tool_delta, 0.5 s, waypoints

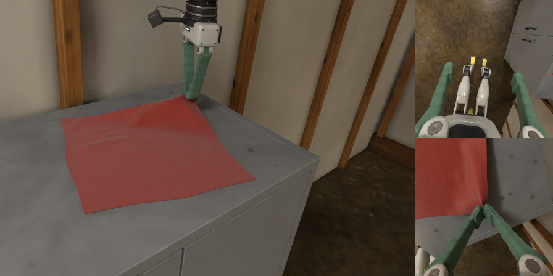R 6 333 781, -1 100 1, -42 -1 91, 2. L 365 130 210, 0 100 0, -69 0 72, 124. Camera 1294, 6 50 87, 99 -12 0

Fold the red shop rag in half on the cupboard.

R515427441501499500498 L500500500
